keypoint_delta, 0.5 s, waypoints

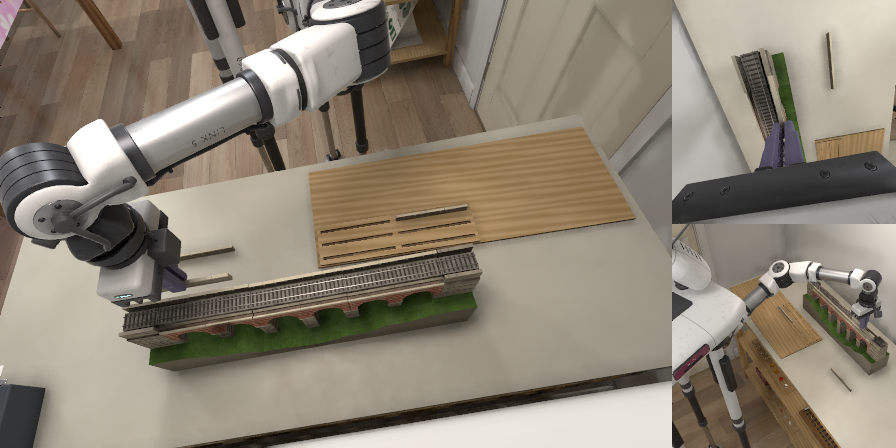R -276 460 177, -1 100 0, -14 0 99, 4. Base. Camera 670, -10 87 48, 99 12 0

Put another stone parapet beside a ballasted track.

R529517458501500495499500504 B500500500
